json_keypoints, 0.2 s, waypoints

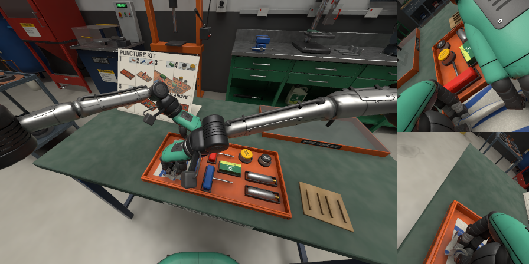R 377 71 878, 0 1 -100, 33 94 1, 0, tips 17 46 121, 23 59 126, 4 56 125, -12 52 122, -28 54 109. L 501 27 879, 0 -1 -100, 23 97 -1, 0, tips 15 -44 123, 20 -56 125, 4 -54 124, -13 -51 122, -28 -54 110. Base. Head 0 34. Camera 159 0 1266, 72 0 -69, 0 -100 0
{"right": {"points": [376.9, 70.1, 997.8, 373.6, 61.4, 877.8, 380.2, 80.3, 877.9], "thumb": [16.5, 46.5, 121.3], "index": [22.5, 58.8, 125.5], "middle": [4.4, 56.4, 124.6], "ring": [-12.3, 52.5, 121.9], "little": [-27.9, 54.4, 109.4]}, "left": {"points": [501.1, 28.2, 998.5, 503.4, 37.1, 878.4, 498.9, 17.6, 878.6], "thumb": [14.7, -43.5, 122.7], "index": [20.4, -56.5, 125.0], "middle": [4.2, -54.1, 123.7], "ring": [-12.7, -51.0, 121.8], "little": [-28.0, -53.5, 109.6]}, "base": [0.0, 0.0, 0.000], "head": [0.001, 0.599]}

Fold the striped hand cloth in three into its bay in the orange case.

{"right": {"points": [377.1, 72.1, 995.5, 373.9, 63.4, 875.4, 380.5, 82.3, 875.5], "thumb": [18.4, 65.6, 111.6], "index": [20.3, 42.1, 118.8], "middle": [4.7, 50.1, 121.4], "ring": [-12.3, 53.1, 121.8], "little": [-27.8, 54.8, 109.4]}, "left": {"points": [501.3, 30.2, 995.1, 503.7, 39.2, 875.1, 499.1, 19.7, 875.2], "thumb": [18.2, -67.4, 110.6], "index": [19.9, -41.9, 119.0], "middle": [4.0, -49.7, 121.1], "ring": [-12.7, -50.9, 121.8], "little": [-27.9, -53.5, 109.6]}, "base": [0.0, 0.1, 0.000], "head": [0.001, 0.598]}
